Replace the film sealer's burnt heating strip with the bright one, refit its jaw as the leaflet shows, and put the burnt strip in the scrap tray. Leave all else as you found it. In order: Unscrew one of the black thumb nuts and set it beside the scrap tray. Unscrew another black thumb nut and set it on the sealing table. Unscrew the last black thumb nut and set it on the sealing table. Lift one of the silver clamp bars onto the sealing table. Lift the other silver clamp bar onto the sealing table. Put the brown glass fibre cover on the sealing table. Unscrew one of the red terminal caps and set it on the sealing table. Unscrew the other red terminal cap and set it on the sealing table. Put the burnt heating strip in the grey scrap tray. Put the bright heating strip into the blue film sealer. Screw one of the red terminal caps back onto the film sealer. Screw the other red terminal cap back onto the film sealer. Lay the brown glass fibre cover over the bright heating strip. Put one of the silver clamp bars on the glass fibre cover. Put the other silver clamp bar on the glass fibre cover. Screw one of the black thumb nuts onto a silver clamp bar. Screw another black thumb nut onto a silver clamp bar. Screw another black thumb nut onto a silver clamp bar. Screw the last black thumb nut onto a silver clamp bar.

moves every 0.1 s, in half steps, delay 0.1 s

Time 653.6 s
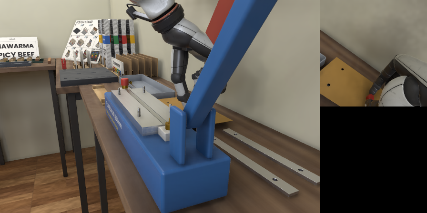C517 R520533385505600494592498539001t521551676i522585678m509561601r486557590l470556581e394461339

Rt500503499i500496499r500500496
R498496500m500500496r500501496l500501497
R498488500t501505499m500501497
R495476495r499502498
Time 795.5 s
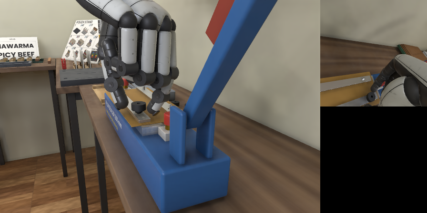C517 R492517341497600491594500467018t521539676i521595678m509562605r486557594l469555585e360458330

R500498498503444496500
R501498496503446496500
R499498496502448498500
R500498498502448498500
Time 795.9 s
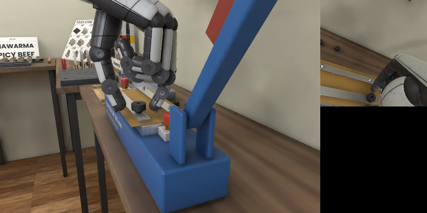C517 R491517341502600492600499508018t521539676i521595678m509562605r486557594l469555585e357459332

R500500500502446498500
R500500500502444498500
R500498498502442500500
R500498498502438500500
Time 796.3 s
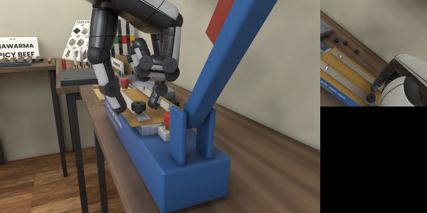C517 R490517340506600493588498548018t521539676i521595678m509562605r486557594l469555585e362458334

R500500498502434500500
R500500498502430502500
R502500498502422502500
R502500500501416504500
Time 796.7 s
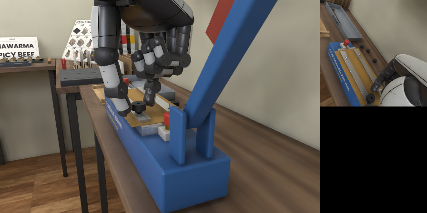C517 R490517339509600496554498584018t521539676i521595678m509562605r486557594l469555585e375458332

R500500500501412504500
R500502500501416504500
R502502500501432504500
R502500500501450506500
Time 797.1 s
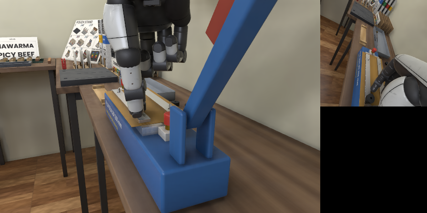C517 R491517337510599502494499600018t521539676i521595678m509562605r486557594l469555585e395461327

R500500500501474506500
hold
R498500500500500502500
hold
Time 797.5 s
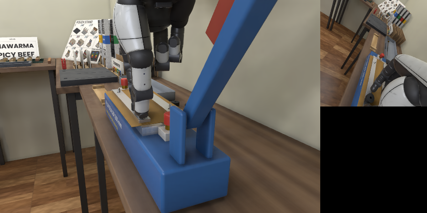C517 R492517337507600504478498597018t521539676i521595678m509562605r486557594l469555585e403464326

hold
Rt500502500i500497500
Rt500504500i500495500
Ri500495500
Rt500503500i500495500
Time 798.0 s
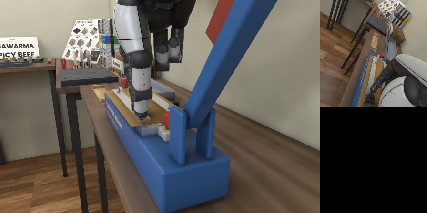C517 R492517337507600504478498597015t521541676i522592678m509562605r486557594l469555585e404464326

Rt500503500i500495500
Rt500503500i501495500
Rt500503500i501495500
Rt500503500i500499500
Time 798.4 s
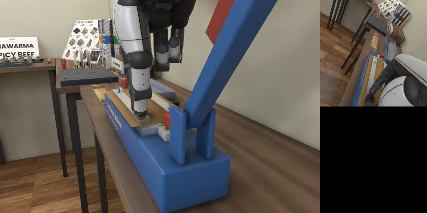C517 R492517337507600504478498597007t521545676i522585679m509562606r486557594l469555585e404464326

Rt500501500i500497499m499500499l501500499
Rt501505499i501493498m500500497r500500497l501501497
Rt501509498i502489497m500499495r500500496l501501496
Rm500500495r500500496l501501496
R498498500500504500500t501510497i502489497m500500495r500500496l501501496
R498498500500520500500m500500496r500500496l500501497
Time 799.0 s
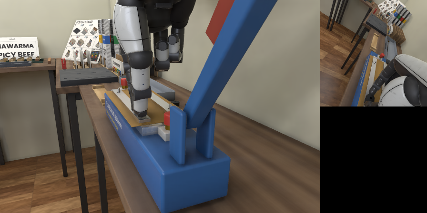C517 R492517337507600504478498597006t522546677i523584678m509562601r486557590l470556581e404464326

R496498499500542500500i501490497m500500496r500501496l500500497
R496498499500566500500m500500496r500501496l500501497
R496498499500580498500m500500496r499501496l500501497
R498498500499586496500m500500496r499501496l500501497
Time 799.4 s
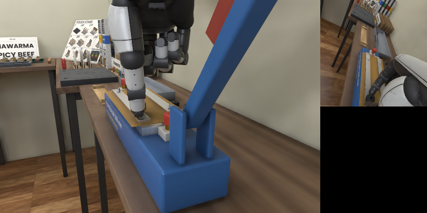C517 R491517338506600501507498600006t520546676i523584678m509562596r486558585l470557576e395461327

R498498500499588496500m500500496l500501497
R496498499499582496500m500501496r500502498l500501498
R496498499499574496500
R496498499499570496500
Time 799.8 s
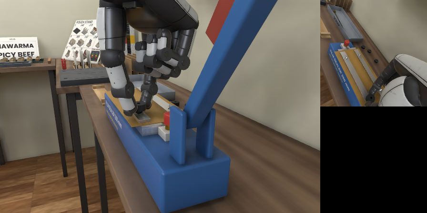C517 R491517339505600497564499577006t520547676i522584678m509563590r486559581l469559573e376458331

R496498499499562496500t503509498r499502499
R496500499499558496500
R496500499498556498500
R496500501498556498500
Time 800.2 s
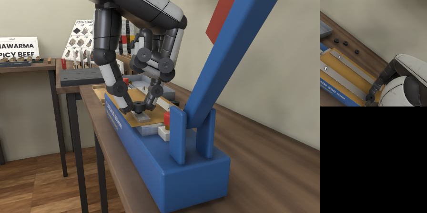C517 R491517340504600495592499539006t521547676i522585678m509564589r485561580l469559572e362458334

R496500501498554500500
R496500501498554500500
R498500502498554500500
R498500502498556500500
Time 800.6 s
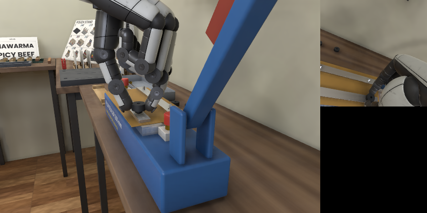C517 R491517340501600494600499498005t522548676i522585679m509564589r485561580l469559572e357459332

R498500502498558502500
R498500502498564502500
R498500502498574502500
R498500502498584502500
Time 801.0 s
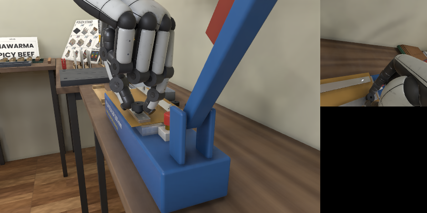C517 R492517341498600494590499456005t522548676i522585679m509564589r485561580l469559572e359458330

R500500502498590502500
R500500502497588504500
R500502502497572504500
R500502502499550504500
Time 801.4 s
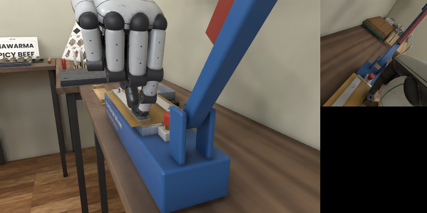C517 R493517341496600496545498411005t523548676i522585679m509564589r485561580l469559572e374458333

R500500502499526504500
hold
hold
R498500502t500507498
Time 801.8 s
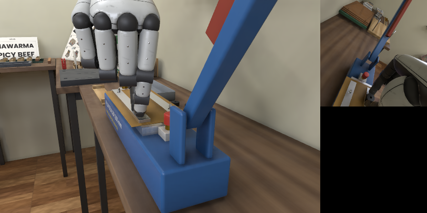C517 R494517340493600496522498403005t522547676i522585679m509563589r485561580l469559572e383458336

Rt500503499i500495498
Rt500499500i500501500
hold
Rt500498500i500501500
Rt500498500i500502500
Rt500496500i499503500
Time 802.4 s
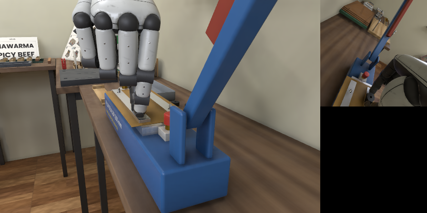C517 R494517341493600496523498403008t522546676i522587679m509564589r485561580l469559572e383458337

Rt500493500i499508499m500500503r500500504l500499502
Rt500495500i499509499m500498510r500497508l501497507
Rm500499507r500498505l501498505
Ri500501500m500497507r501496506l502497505
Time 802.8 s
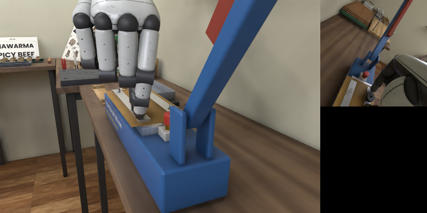C517 R494517341493600496523498403018t522539676i521596678m509562596r485559586l469557577e383458337

Ri500497500m500498505r500498507l501498504
R500498498m500499505r500499506
R498498498500488498500l500500502
R498498498500470498500m499501502l500500502
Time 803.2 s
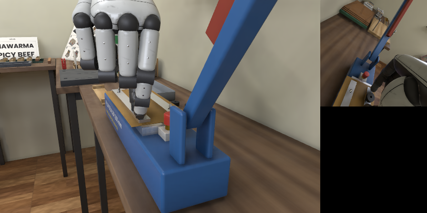C517 R494517341493600496524498403017t522539676i522595678m509560602r486557593l470555582e383458337

R498496500500446500500m499501502r500500501l500501502
R500498500502422500500
R498498498502410498500m500501502l500501501
R496498497501410496500
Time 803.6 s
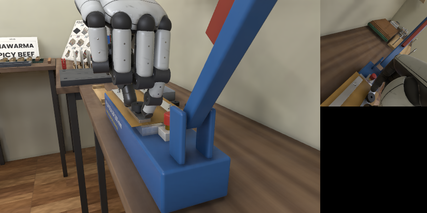C517 R493517341494600494564499423017t522539676i522595678m509560604r486557594l470555584e372458333

R496498497501416496500m500501502
R498498498503430496500m500501501
R498498498503440496500
R498498498503442496500
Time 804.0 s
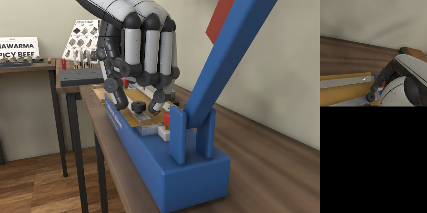C517 R492518341498600492596500472018t522539676i522595678m509561605r486557594l470556585e359459331

R500496498503446496500
R500496498502448498500
R500498498500448498500
R500500498502446498500
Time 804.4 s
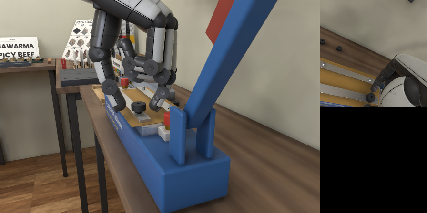C517 R491517340502600492599499513018t522539676i522595678m509562605r486557594l470556585e357459333

R500498498502444500500
R500498498502444500500
R500498498502440500500
R500500500502434500500
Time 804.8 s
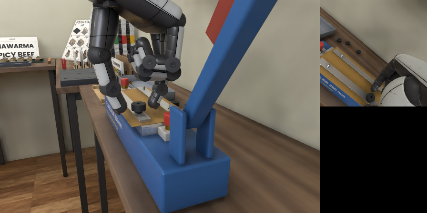C517 R490517339505600493585499552018t522539676i522595678m509562605r486557594l470556585e363458334

R500500500504432501500
R500502500504426503500
R500500500502418502500
R500500500502414502500
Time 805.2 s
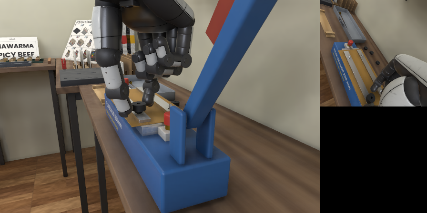C517 R490517338509600497547498589018t522539676i522595678m509562605r486557594l470556585e377458331

R500500498501412504500
R502502498501424504500
R502500500501442504500
R500498502499462504500
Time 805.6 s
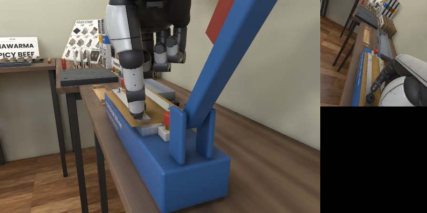C517 R491517337509600503489498599018t522539676i522595678m509562605r486557594l470556585e397462327

hold
hold
hold
R498500500t500502500i500498500
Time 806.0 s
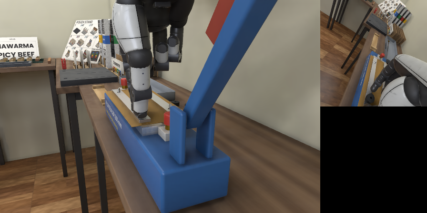C517 R491517337508600503478498597018t522539676i522595678m509562605r486557594l470556585e403464326

Rt500503500i500496500
Rt500503500
Rt500503500i500496500
Rt499503500i500496500
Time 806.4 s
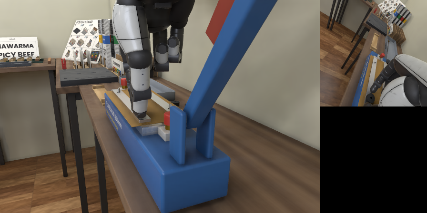C517 R491517337507600503478498597013t522542676i522591678m509562605r486557594l470556585e403464326

Ri500496500
Rt499503500i500496500
Ri500496500
Rt500503500i500496500
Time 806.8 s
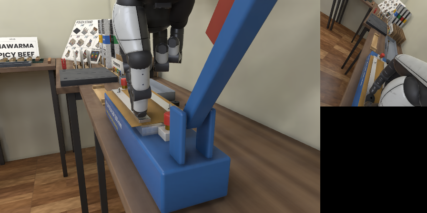C517 R491517337507600503478498597008t521545676i522587678m509562605r486557594l470556585e403464326

Rt501500500i500499500
Rt501504499i501495498m500500498r500500498l501500498
Rt501508498i501492497m500499495r500500496l501501496
R498498500500504500500t501509497i501491497r500500496
R498498498500520500500m500500495r500500496l501501496
R498498498500542500500m500500495r500500496l501501497
